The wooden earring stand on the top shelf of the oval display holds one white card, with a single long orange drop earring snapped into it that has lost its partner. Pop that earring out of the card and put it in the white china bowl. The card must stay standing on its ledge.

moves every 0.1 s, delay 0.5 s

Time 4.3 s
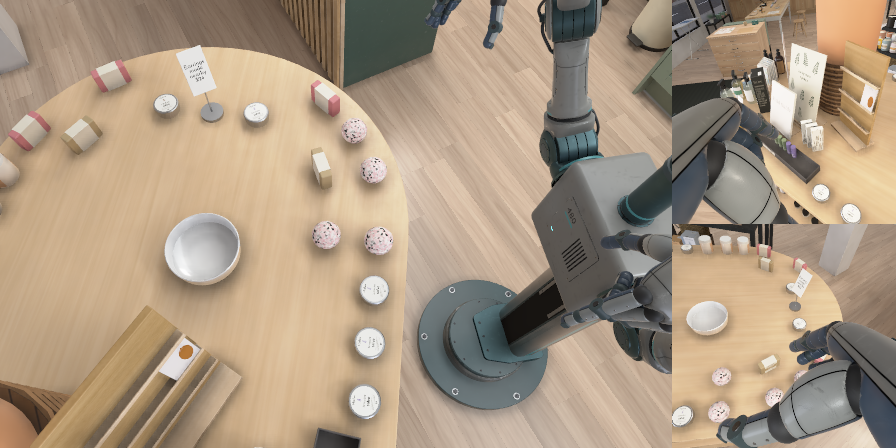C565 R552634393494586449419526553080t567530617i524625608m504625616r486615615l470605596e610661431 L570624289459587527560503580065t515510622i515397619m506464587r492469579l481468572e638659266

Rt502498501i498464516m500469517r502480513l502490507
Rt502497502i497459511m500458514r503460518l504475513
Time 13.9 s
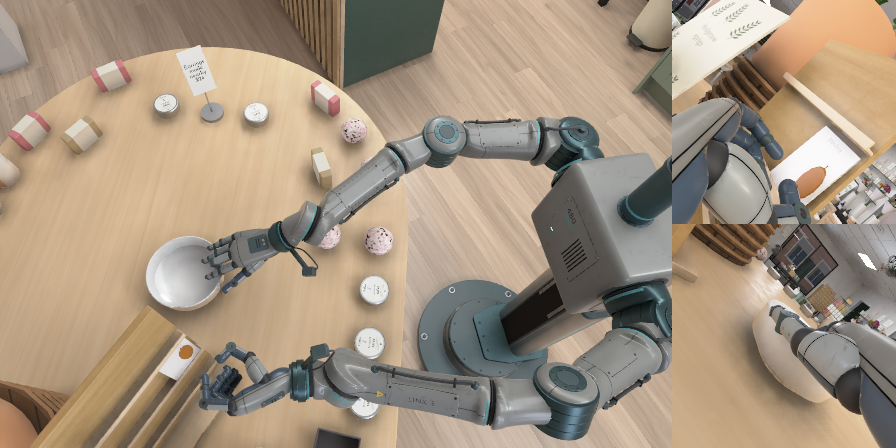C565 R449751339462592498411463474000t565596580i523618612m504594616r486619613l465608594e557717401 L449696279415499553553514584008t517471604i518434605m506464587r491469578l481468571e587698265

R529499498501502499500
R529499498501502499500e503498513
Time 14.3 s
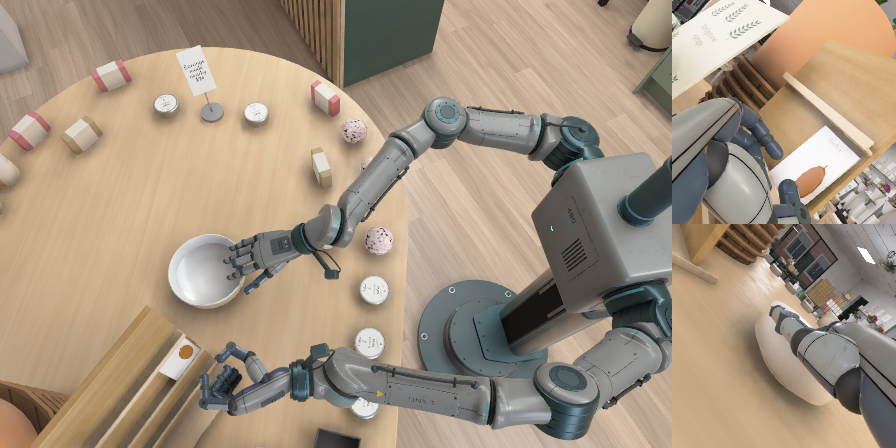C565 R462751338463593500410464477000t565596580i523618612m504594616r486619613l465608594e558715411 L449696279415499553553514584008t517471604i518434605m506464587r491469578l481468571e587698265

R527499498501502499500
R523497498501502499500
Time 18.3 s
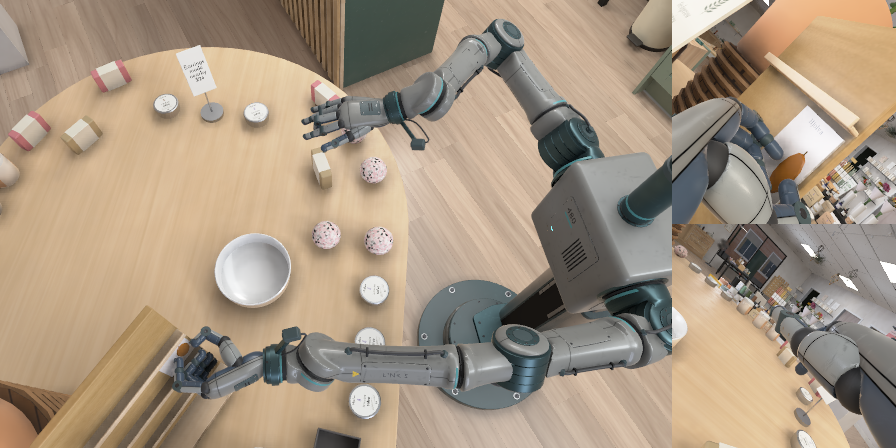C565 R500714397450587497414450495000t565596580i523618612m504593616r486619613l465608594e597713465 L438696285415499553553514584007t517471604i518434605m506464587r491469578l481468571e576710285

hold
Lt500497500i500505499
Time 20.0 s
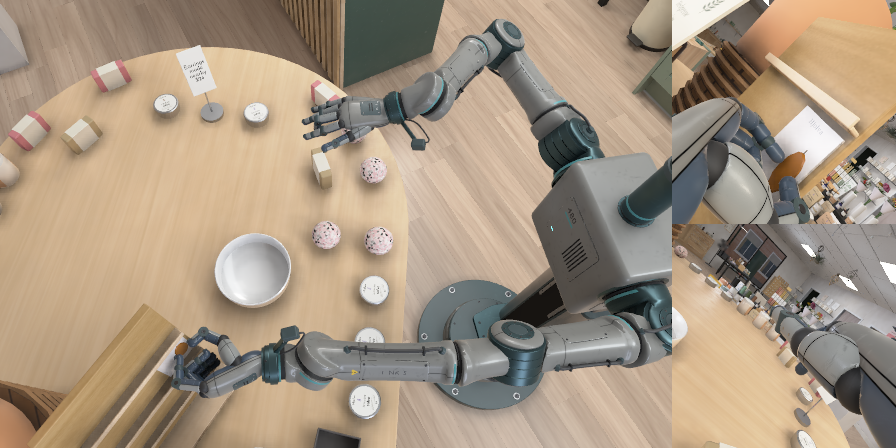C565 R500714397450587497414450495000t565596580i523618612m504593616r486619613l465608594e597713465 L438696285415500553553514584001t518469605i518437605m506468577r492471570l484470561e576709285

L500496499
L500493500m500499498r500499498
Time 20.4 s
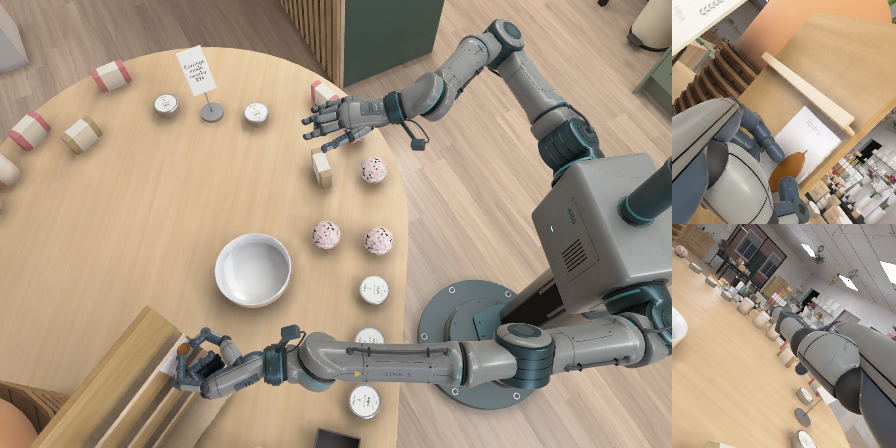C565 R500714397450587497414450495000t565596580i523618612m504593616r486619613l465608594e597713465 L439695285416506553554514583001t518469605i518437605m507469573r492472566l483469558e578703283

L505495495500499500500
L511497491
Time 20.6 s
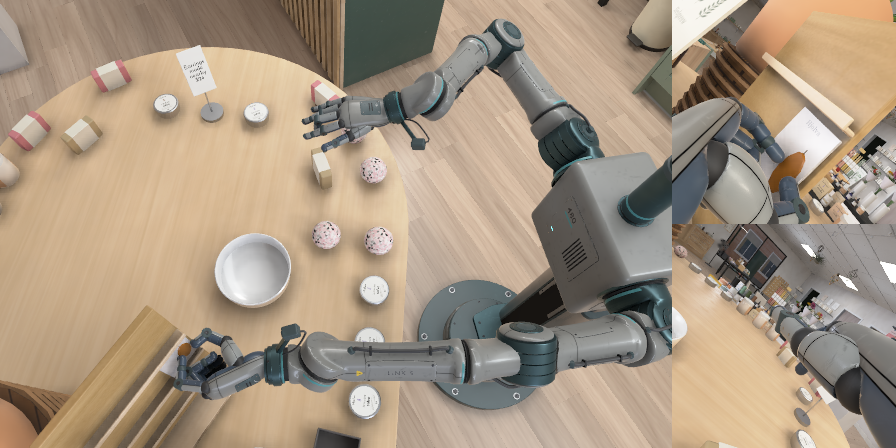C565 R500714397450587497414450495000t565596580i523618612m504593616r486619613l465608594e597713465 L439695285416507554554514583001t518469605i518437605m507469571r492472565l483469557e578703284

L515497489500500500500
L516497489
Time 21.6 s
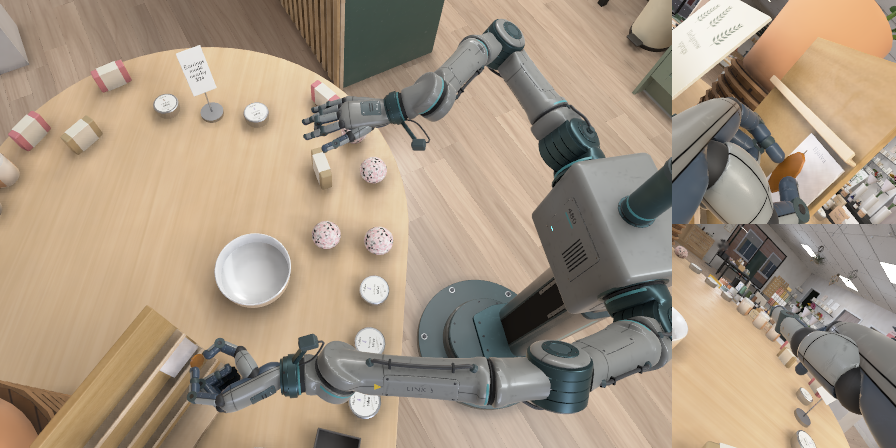C565 R500714397450586497414450495000t565596580i523618612m504593616r486619613l465608594e597713465 L446690280416507553554514583001t518469605i518437605m507468569r492471564l483469557e585693274

hold
L500500499t499495497l501500500
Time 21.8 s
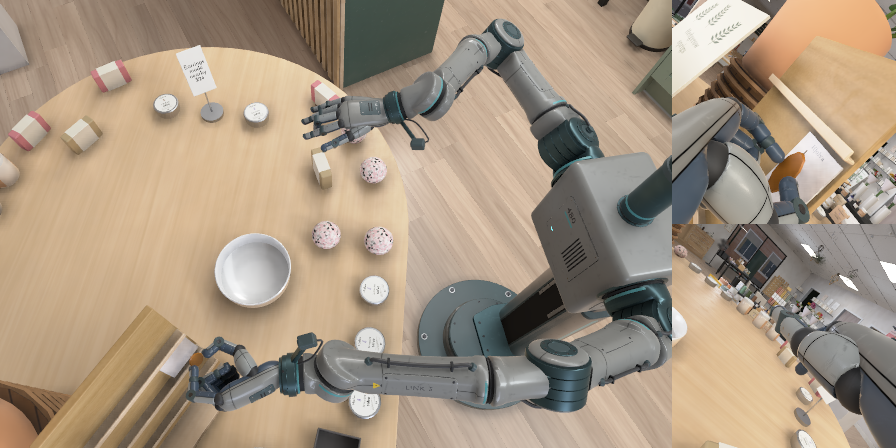C565 R500714397450587497414450495000t565596580i523618612m504593616r486619613l465608594e597713465 L446691280416507553554514583001t518469605i518437605m507468569r492471564l483469557e585693274

hold
hold
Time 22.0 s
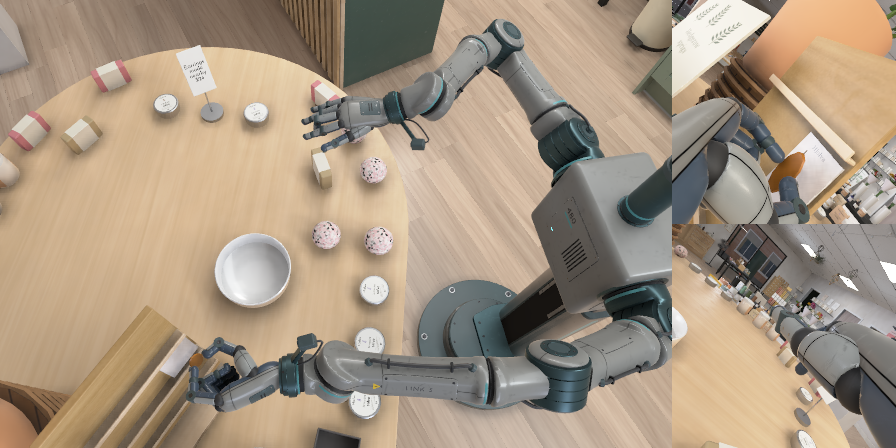C565 R500714397450587497414450495000t565596580i523618612m504593616r486619613l465608594e597713465 L446691280416507553554514583001t518469605i518437605m507468569r492471564l483469557e585693274

Le500504495
Li501505498m500500501l500500501
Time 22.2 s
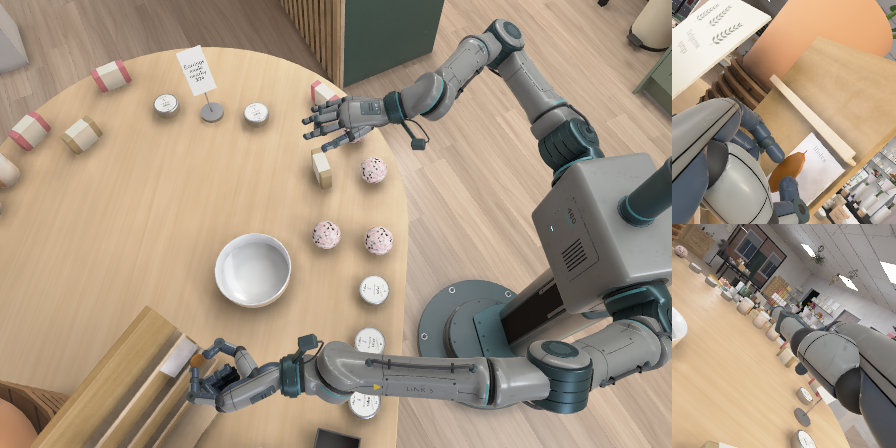C565 R500714397450587497414450495000t565596580i523618612m504593616r486619613l465608594e597713465 L446691280416507553554514583001t518469605i518437605m507468569r492471564l483469557e585693273

Lt499496497m500500502l500500502e499509492
Le499511491
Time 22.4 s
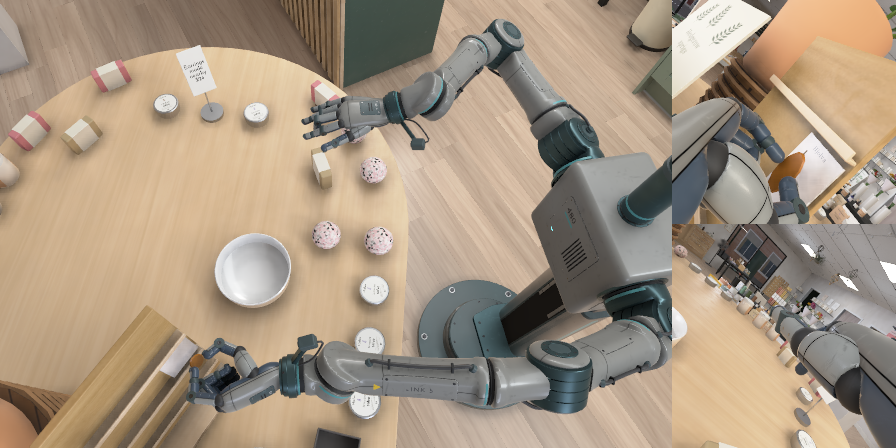C565 R500714397450587497414450495000t565596580i523618612m504593616r486619613l465608594e597713465 L446691280416507553554514583001t518469605i518437605m507468569r492471564l483469556e585693273

Lm500500502r499499500l501500502e499511491
Lt500497498l501500502e499511492
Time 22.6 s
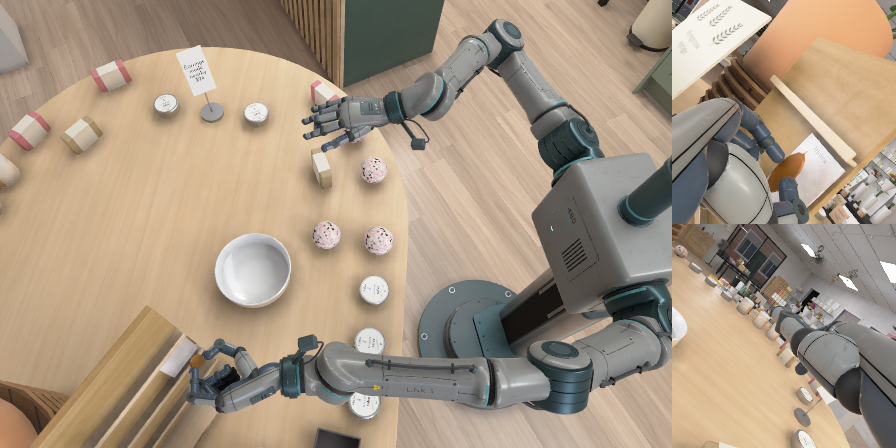C565 R500714397450587497414450495000t565596580i523618612m504593616r486619613l465608594e597713465 L446691280416507553554514583001t517469605i518437605m507468569r493471564l483469556e585694273

L501501501m500499502
L503504507497501499500l501500502e501502494
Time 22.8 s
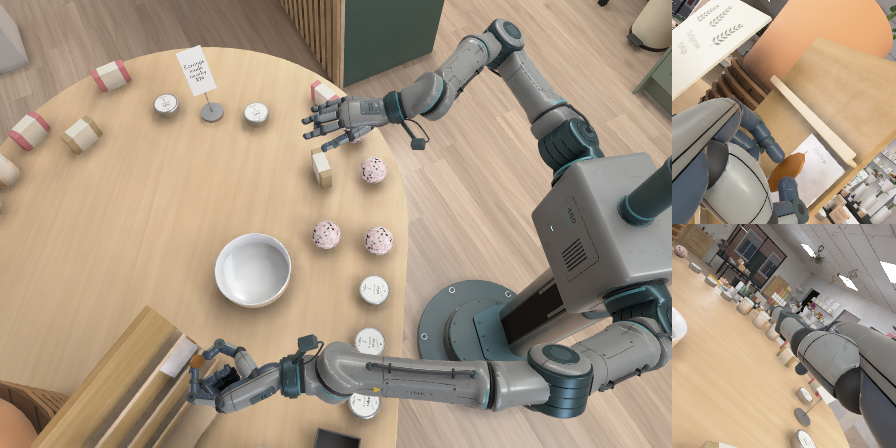C565 R500714397450587497414450495000t565596580i523618612m504593616r486619613l465608594e597713465 L446691280416507553554514583001t517468604i518437605m507468570r492471564l483469557e585695271

L506507513494502497500e505495494
L511511521490503494500e509487494
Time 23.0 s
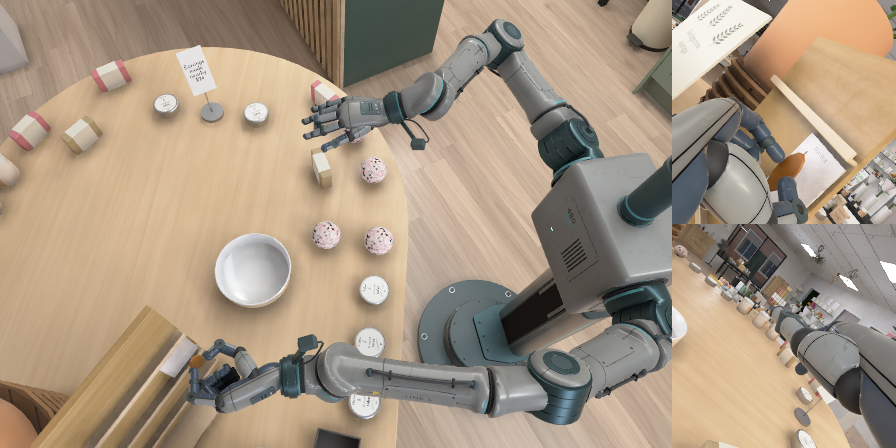C565 R500714397450587497414450495000t565596580i523618612m504593616r486619613l465608594e597714465 L446691280416507553554514583001t517468604i518437606m507468571r492471564l483469557e585697270

L515515528487503493500e511481497
L517518531486504492500e511478501
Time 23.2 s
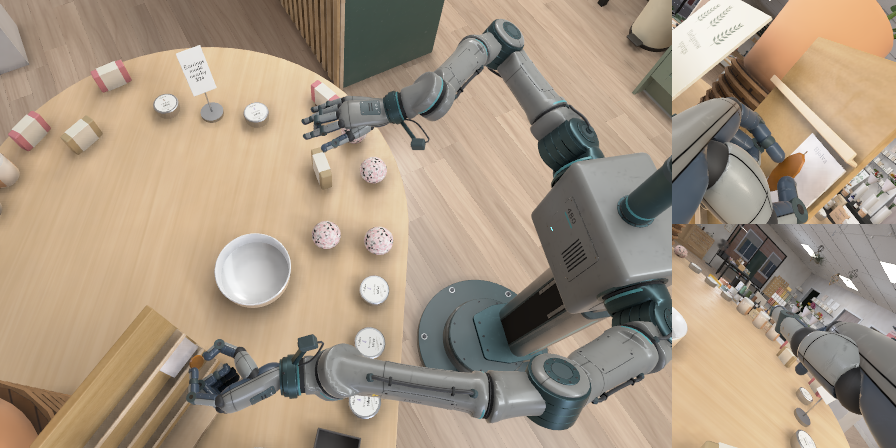C565 R500714397450587497414450495000t565596580i523618612m504593616r486619613l465608594e597714465 L446691280416507553554514583001t517468604i518437606m507468572r492471565l483469558e585699268

L517519532485504491500e509477507
L514519533485504491500e507477513
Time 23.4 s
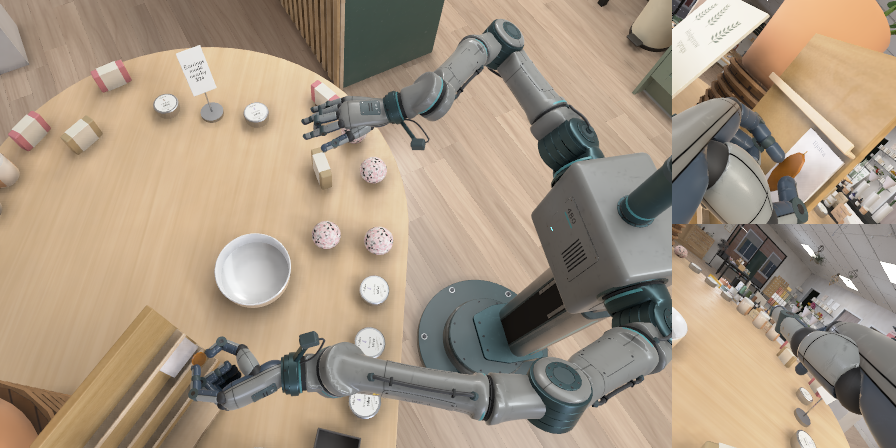C565 R500714397450587497414450495000t565596580i523618612m504593616r486619613l465608594e597713465 L447692281416510553554515583001t517468604i518437606m507467573r492471566l483469558e585699267

L511521534485504491500e503479519
L508522533485504491500e500483525
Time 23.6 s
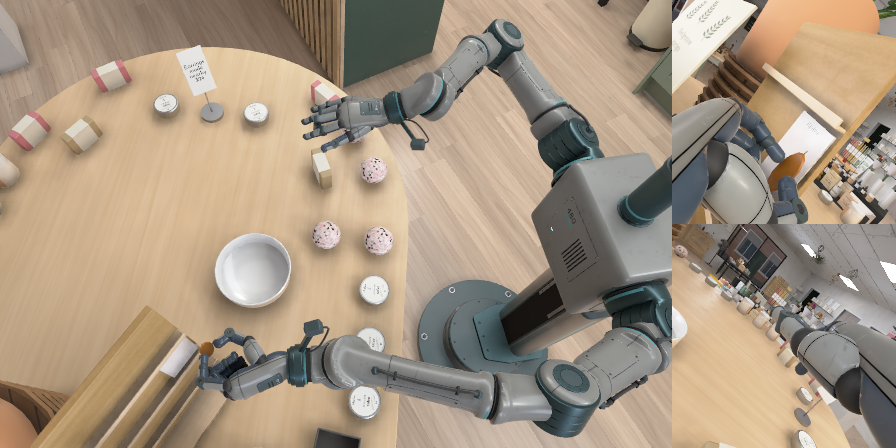C565 R500714397450587497414450495000t565596580i523618612m504593616r486619613l465608594e597713465 L451696288418521554558521579001t517468604i518437606m507467573r492471566l483469559e588695266

L505523534485503491500e497487530
L500525536485503491500r499500500
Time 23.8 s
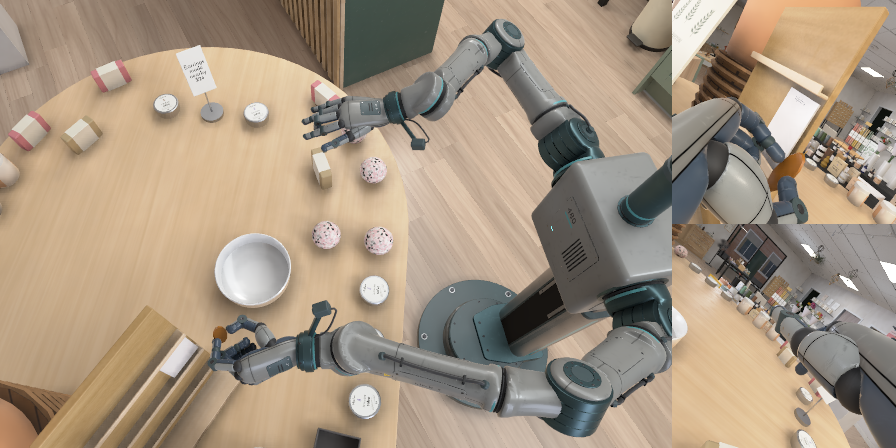C565 R500714397450587497414450495000t565596580i523618612m504593616r486619613l465608594e597713465 L455700295422532553561526575001t517468604i518437606m507467573r492471566l483469559e590690267

L496527538485504491500
L493529538485504491500
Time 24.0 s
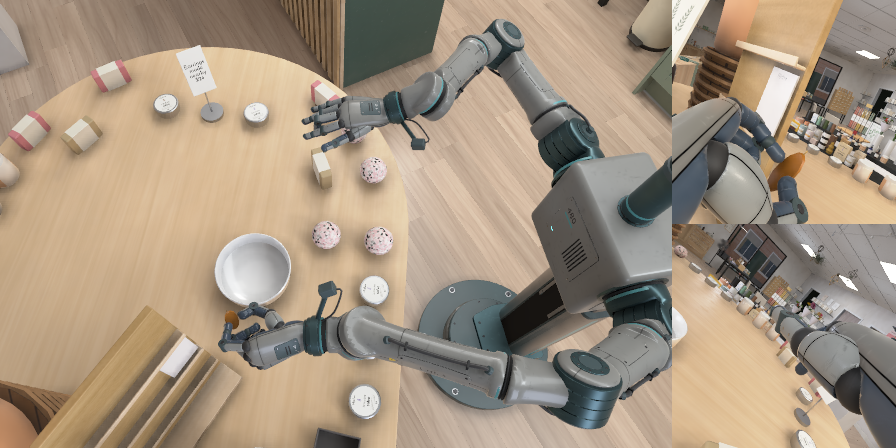C565 R500714397450587497414450495000t565596580i523618612m504593616r486619613l465608594e597713465 L457705302425542551565530570001t517468604i518437606m507467573r492471566l483469559e591686271

L491529538485504491500
L490528536485504492500
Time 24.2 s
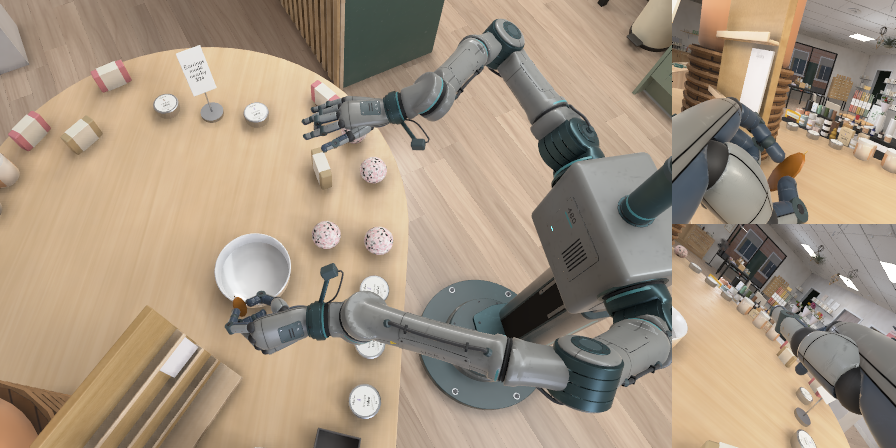C565 R500714397450587497414450495000t565596580i523618612m504593616r486619613l465608594e597714465 L458711309430553548569533565001t517468604i518437606m507467573r492471566l483469559e590683277

L491527533486503493500
L493521526490502494500
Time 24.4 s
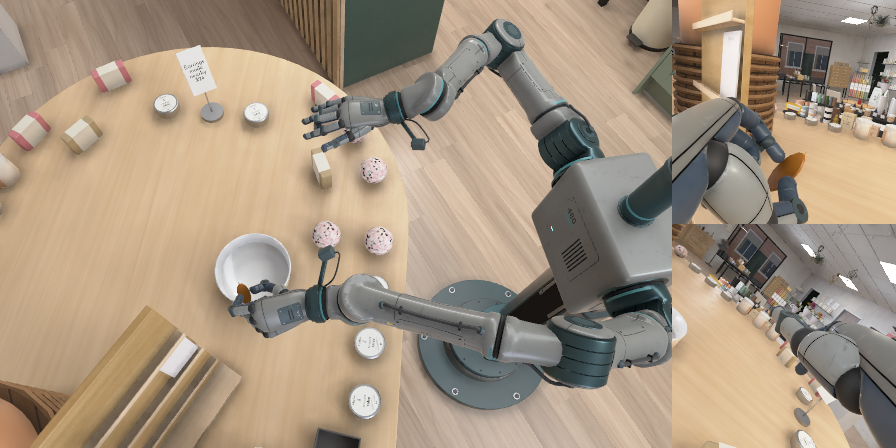C565 R500714397450587497414450495000t565596580i523618612m504593616r486619613l465608594e597713465 L458717317435562543573535559001t517468604i518437606m507467573r492471566l483469559e588683285

L495514518493502496500
L498507508496501498500
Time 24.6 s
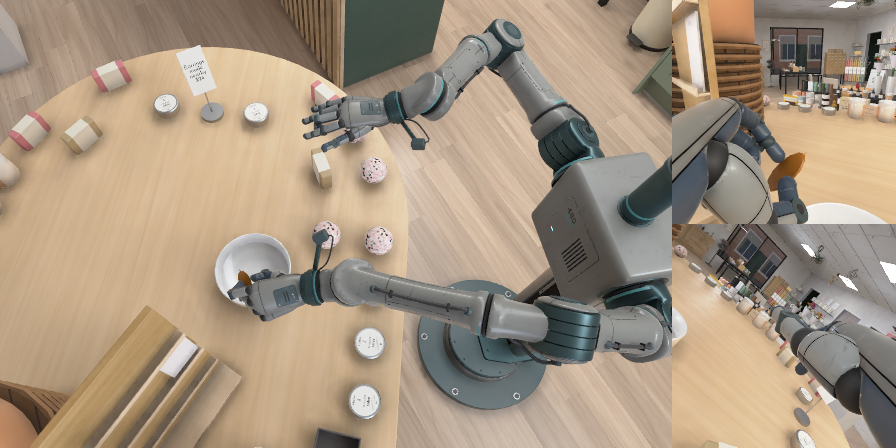C565 R500714397450587497414450495000t565596580i523618612m504593616r486619613l465608594e597713465 L456723325441571537577536553001t517468604i518437606m507467573r492471567l483469559e585686293

hold
hold
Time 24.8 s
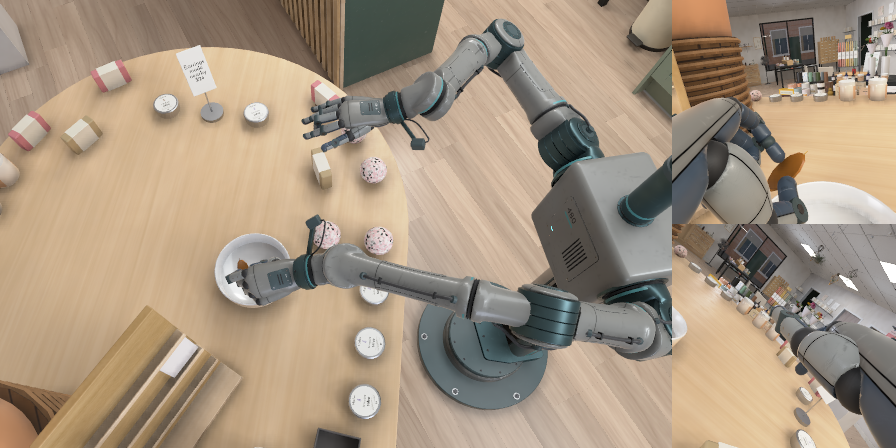C565 R500714397450587497414450495000t565596580i523618612m504593616r486619613l465608594e597713465 L455728330444576533579537548001t517468604i518437606m507467573r492471567l483469559e583689296

hold
hold
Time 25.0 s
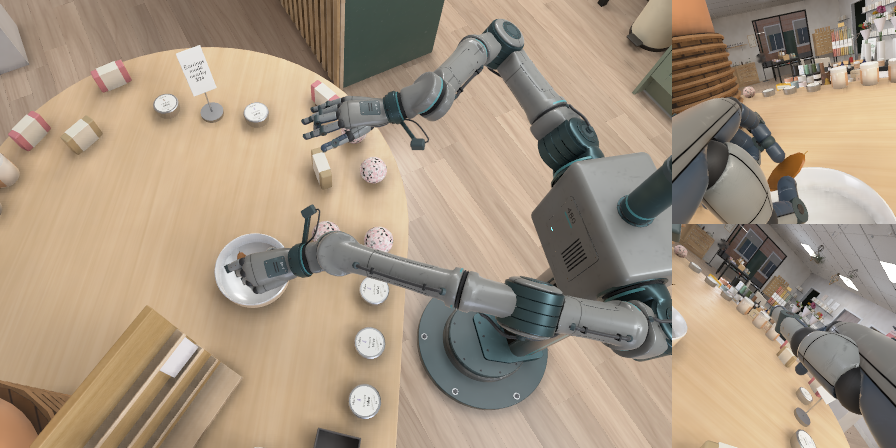C565 R500714397450587497414450495000t565596580i523618612m504593616r486619613l465608594e597713465 L453733336449581528582537544001t517468604i518437606m507467573r492471567l483469559e579697302

hold
L499500501
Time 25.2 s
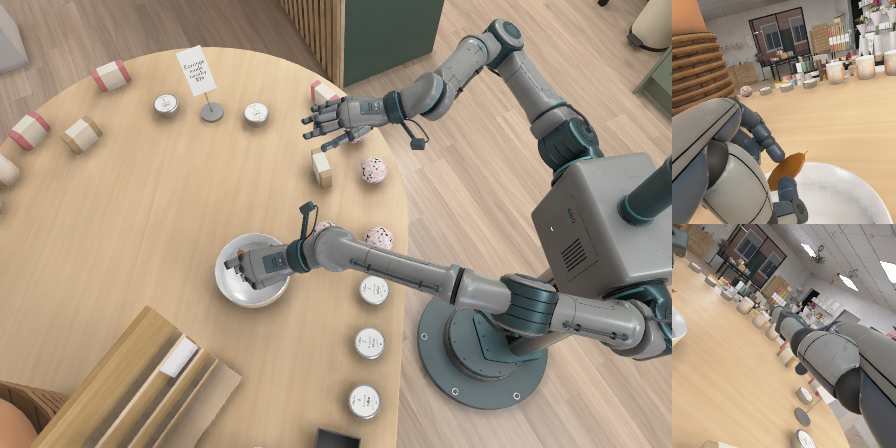C565 R500714397450587497414450495000t565596580i523618612m504593616r486619613l465608594e597713465 L453734337449582527582537543001t517468604i518437606m507467573r492471567l483469559e579698303

hold
hold
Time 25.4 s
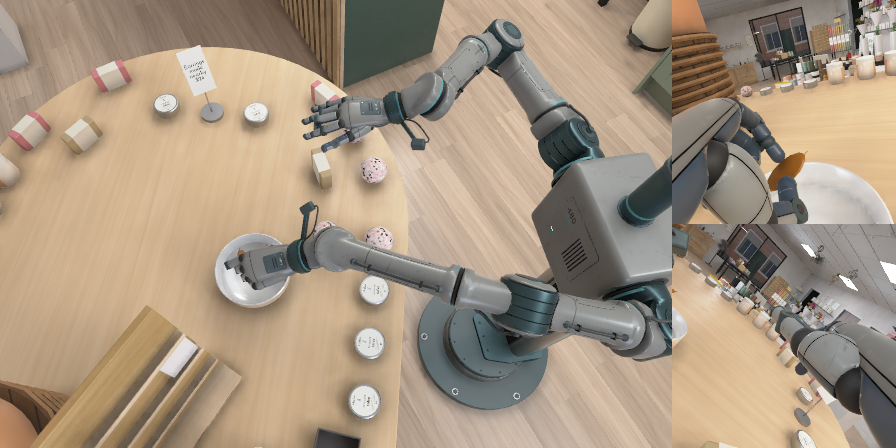C565 R500714397450587497414450495000t565596580i523618612m504593616r486619613l465608594e597713465 L453734337449582527582537543001t517468604i518437606m507467573r492471567l483469559e579698303

hold
L499508500
L498516500
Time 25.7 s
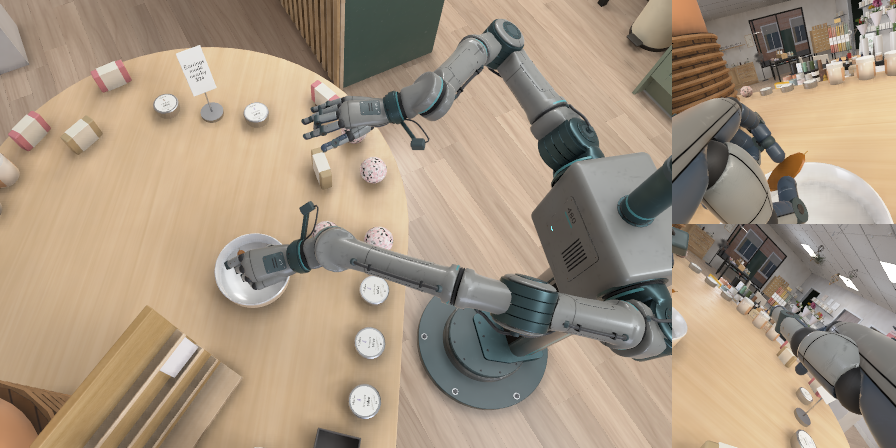C565 R500714397450587497414450495000t565596580i523618612m504593616r486619613l465608594e597713465 L453734337449582527582537543001t517468604i518437606m507467573r492471567l483469559e579698303

L498523501
L498526500
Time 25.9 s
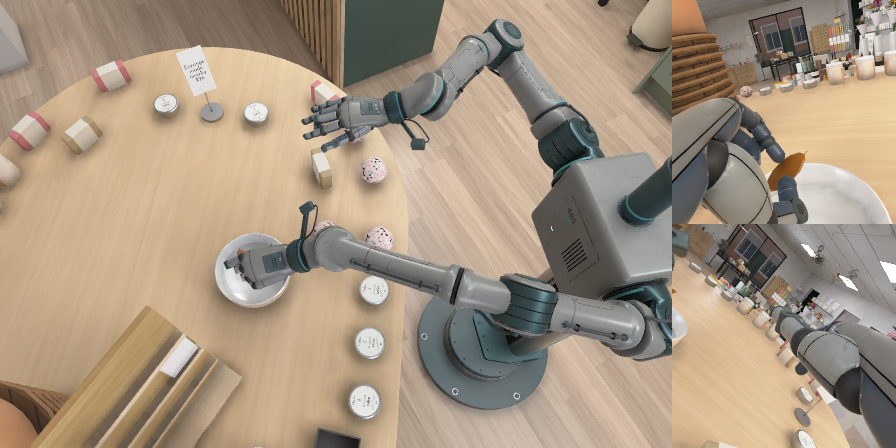C565 R500714397450587497414450495000t565596580i523618612m504593616r486619613l465608594e597713465 L453734337449582527582537543001t517468604i518437606m507467573r492471567l483469559e579698303

L498525500
L499522501
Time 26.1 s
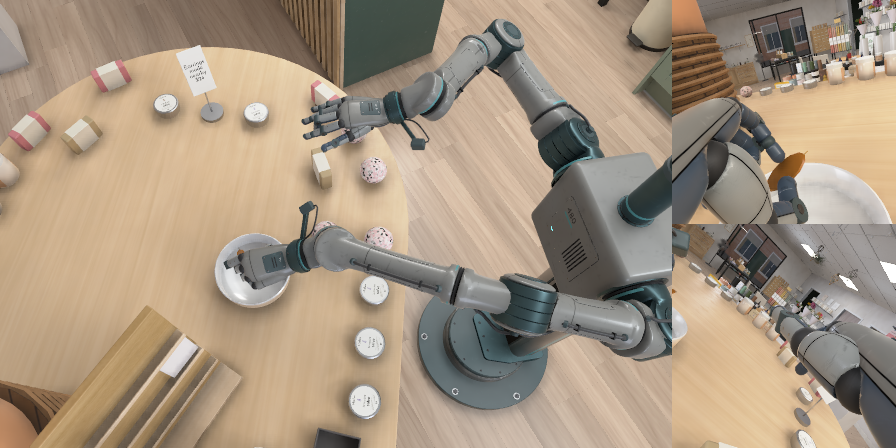C565 R500714397450587497414450495000t565596580i523618612m504593616r486619613l465608594e597713465 L453735337449582527582537543001t517468604i518437606m507467573r492471567l483469559e579698303

L499517501
L499514500t500498499i501506496m500500501r500500499
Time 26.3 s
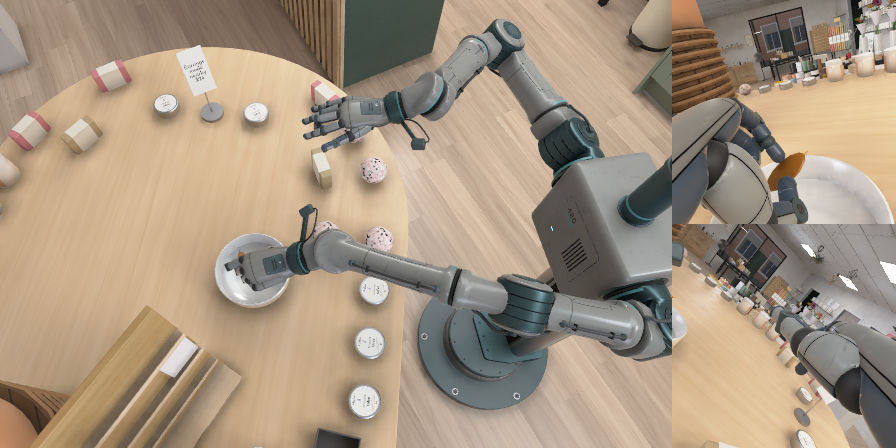C565 R500714397450587497414450495000t565596580i523618612m504593616r486619613l465608594e597713465 L452740337449582527582537543001t517468604i518437606m507467573r492471567l483469559e578700304

L499511500
L500511500
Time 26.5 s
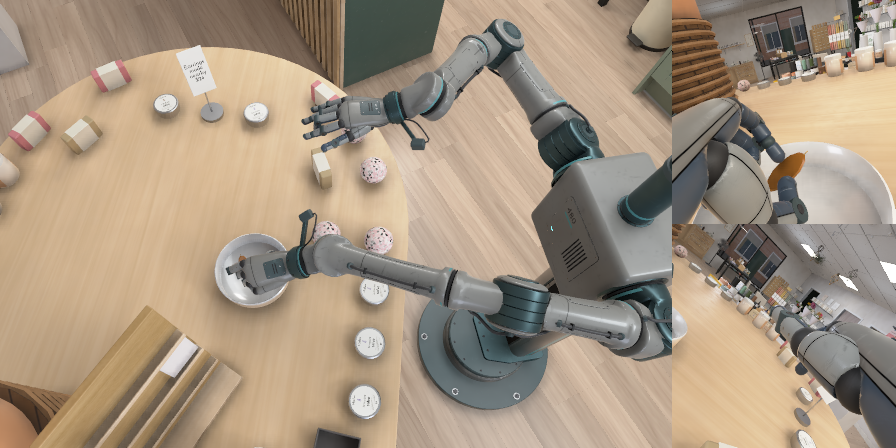C565 R500714397450587497414450495000t565596580i523618612m504593616r486619613l465608594e597713465 L452745337449582527582537543001t517468604i518437606m507467573r492471567l483469559e577703304

L500507500
hold
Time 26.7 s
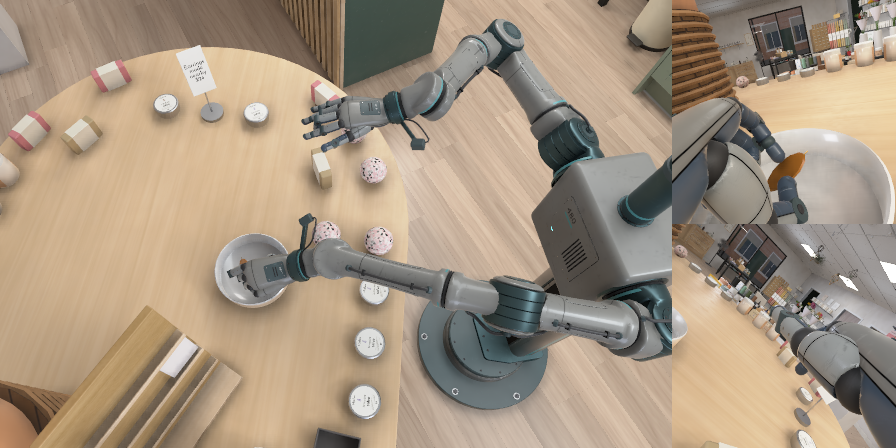C565 R500714397450587497414450495000t565596580i523618612m504593616r486619613l465608594e597713465 L452749337449582527582537543001t517468604i518437606m507467573r492471567l483469559e577705305

hold
hold
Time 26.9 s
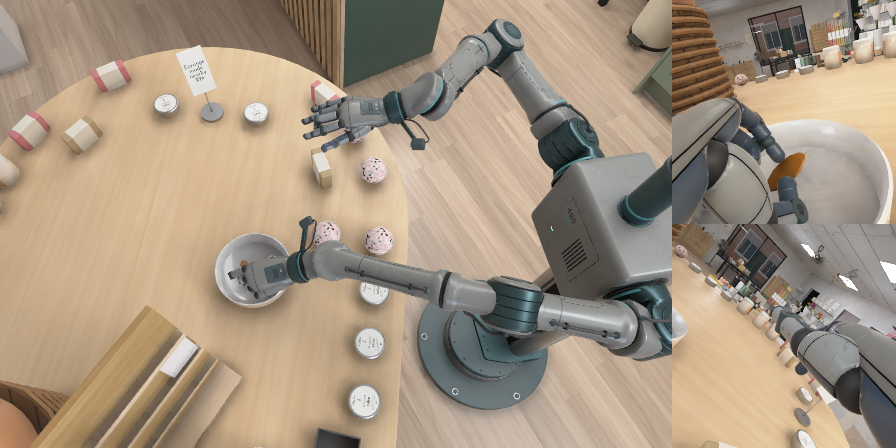C565 R500714397450587497414450495000t565596580i523618612m504593616r486619613l465608594e597713465 L451752337449582527582537543002t517469605i518437605m507467574r492471567l483469559e576706305

Lt500498499i501503499l500500501
Lt500500499i500500501r499500500l499500500
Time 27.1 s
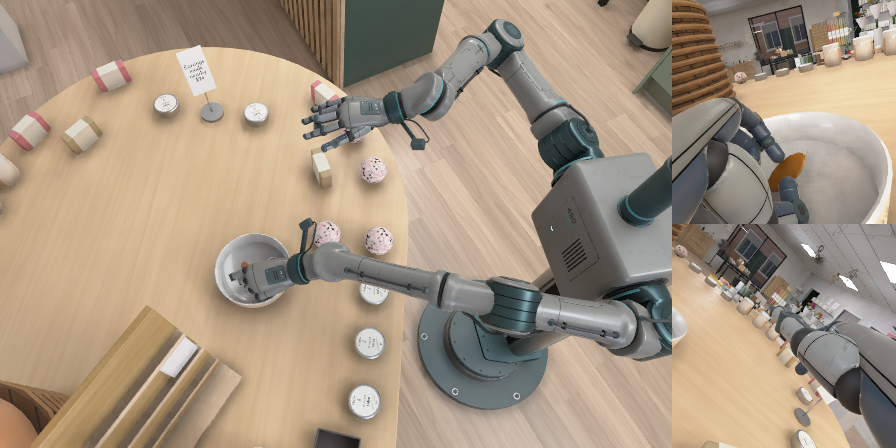C565 R500714397450587497414450495000t565596580i523618612m504593616r486619613l465608594e597713465 L451754337449582527582537543002t518469605i518438605m507467574r492471567l483469559e576707305

Lt500502500i500498500r500500501l501500500
Lt500505500i499496500r501500500l501500500
Lt500507501i499493500m500499503r500500503l501500502
Lt500504500m500498505r500499506l500499504
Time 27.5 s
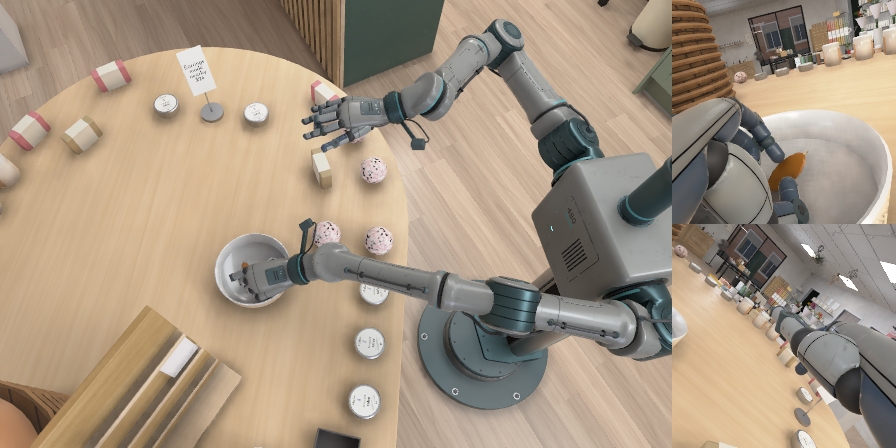C565 R500714397450587497414450495000t565596580i523618612m504593616r486619613l465608594e597713465 L451753337449582527582537543002t518469605i518438605m507467574r492471567l483469559e576707305

Lt500502499m500498509r499499507l500499505
Lm500498508r499498506l500499507
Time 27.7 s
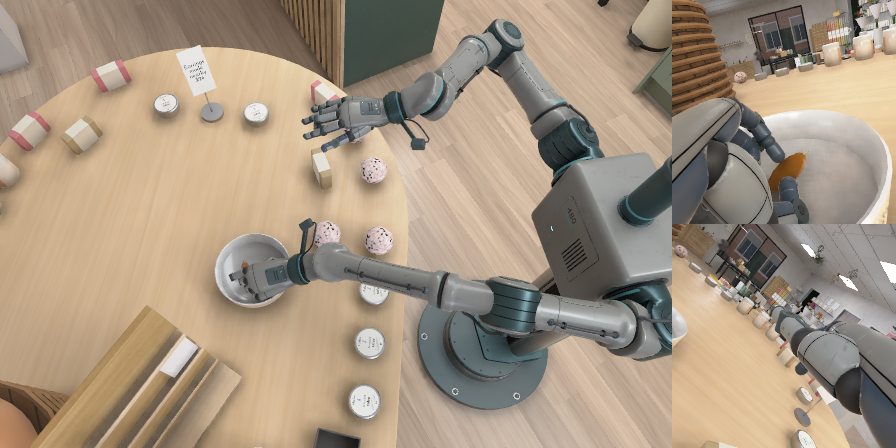C565 R500714397450587497414450495000t565596580i523618612m504593616r486619613l465608594e597713465 L451754337449582527582537543002t518469605i518437605m507467574r491471567l482469559e576707305

Lr499499505l500499506
Lm500499503r500499503l500500504
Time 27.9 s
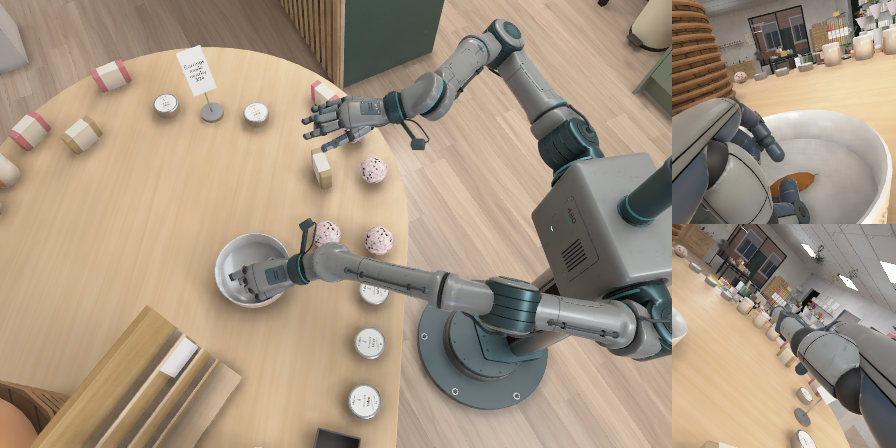C565 R500714397450587497414450495000t565596580i523618612m504593616r486619613l465608594e597713465 L451753337449582527582537543007t518472605i518435605m507467574r492471567l483469559e576707305

L500494499m500499502l500499504
L501485499m500499502l500499502
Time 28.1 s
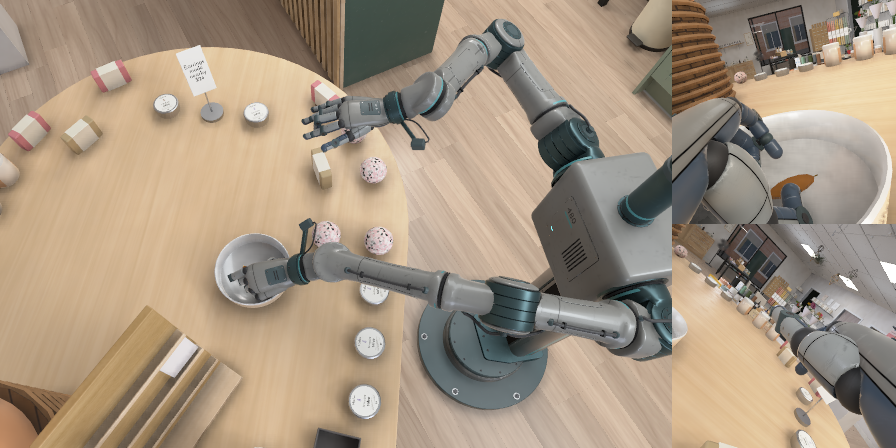C565 R500714397450587497414450495000t565596580i523618612m504593616r486619613l465608594e597713465 L451753337449582527582537543012t518475605i517431605m507466578r492470572l483469562e576707305

L502474499l500499502
L503467499
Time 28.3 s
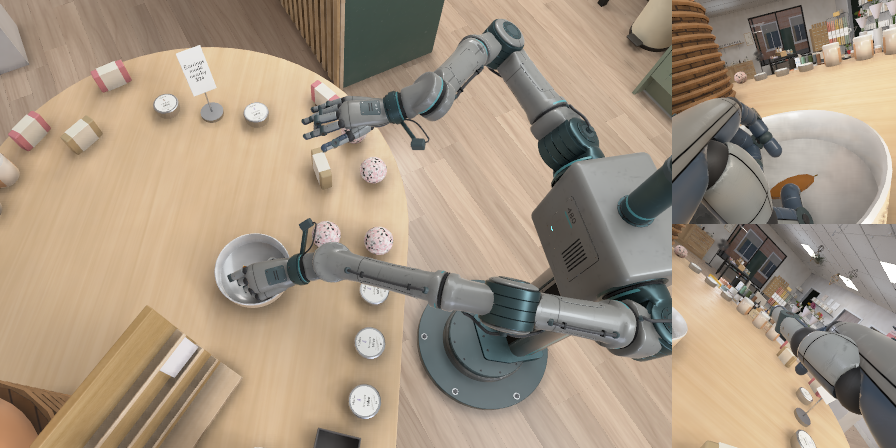C565 R500714397450587497414450495000t565596580i523618612m504593616r486619613l465608594e597713465 L451753337449582527582537543013t518475604i517430605m507465583r491469575l483468566e576707305

L506463497
L510464491500499501500l500500501
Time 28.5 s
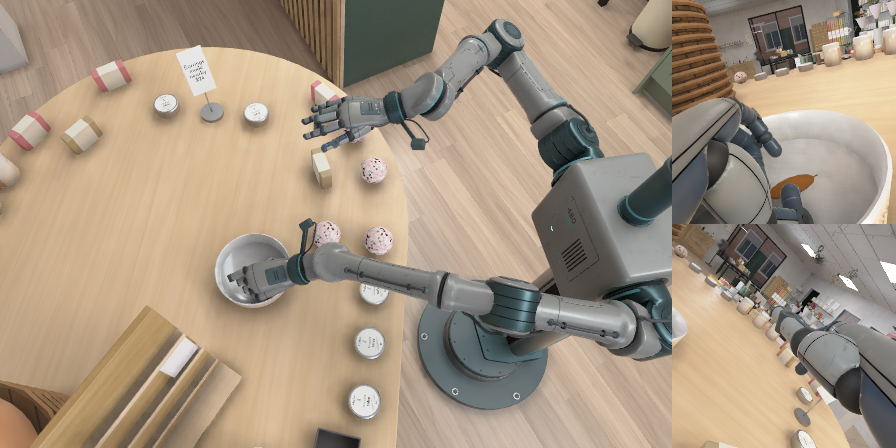C565 R500714397450587497414450495000t565596580i523618612m504593616r486619613l465608594e597713465 L451753337449582527582537543013t518476604i517430605m507464585r491469578l482468568e576706305

L516465482500498503500
L524469472500496504500
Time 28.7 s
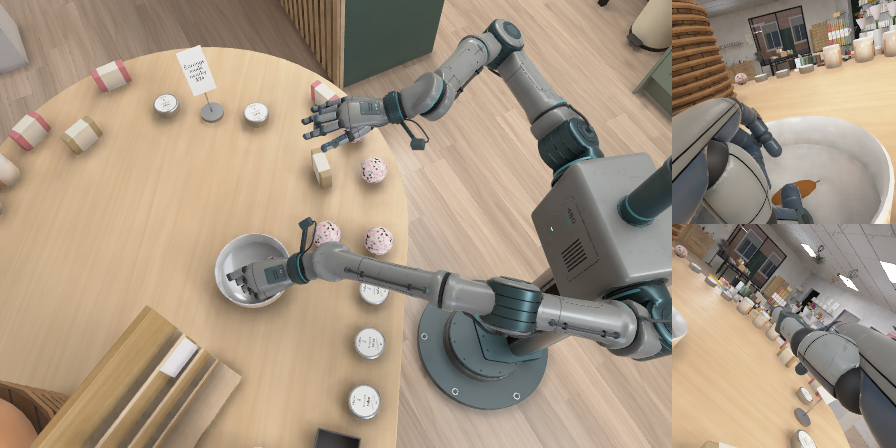C565 R500714397450587497414450495000t565596580i523618612m504593616r486619613l465608594e597713465 L451750337449582527582537543014t518476604i517430605m507464586r491469578l482468569e576705305

R501501494 L530471466500496504500
R501503485500501499500 L532471464500496504500
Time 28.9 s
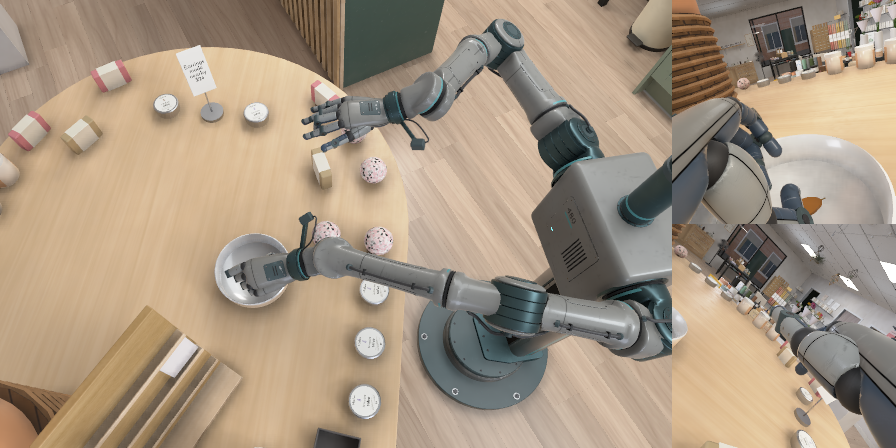C565 R500714397450587497414450495000t565596580i523618612m504593616r486619613l465608594e597713465 L452741337449582527582537543014t518476604i517430605m507463586r491468578l482468570e578699303

R501507473500502498500 L531471463501495504500
R501510461500504497500 L530473463501495503500
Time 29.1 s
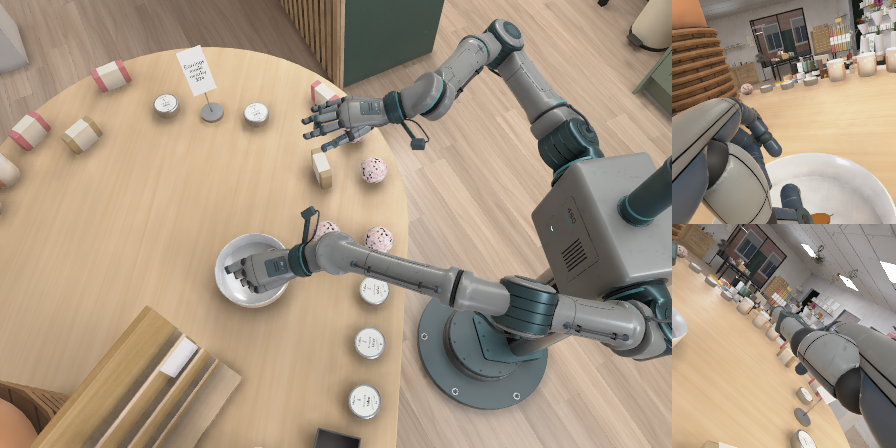C565 R500714397450587497414450495000t565596580i523618612m504593616r486619613l465608594e597713465 L455734334448581526581538544014t518476604i517430605m507463586r491468578l482468570e582691300

R501512452500505496500e466485473 L530474462500495503500
R501512448500505496500e464483466 L531474461500495504500
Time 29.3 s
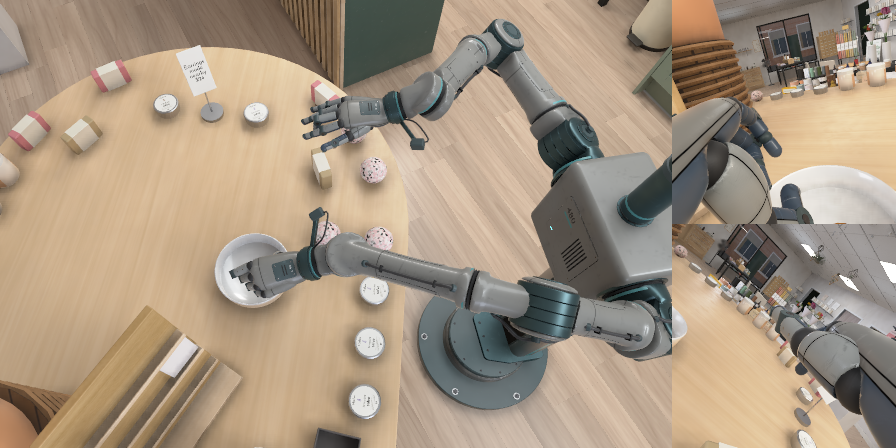C565 R500714397450587497414450495000t565596580i523618612m504593616r486619613l465608594e596713464 L460727328444579524578541547014t518476604i517430605m507463586r491468578l482468570e588681295

R502513446500505496500e465484462 L532474462500496504500
R502513447500505496500e468484458 L532475462500496504500
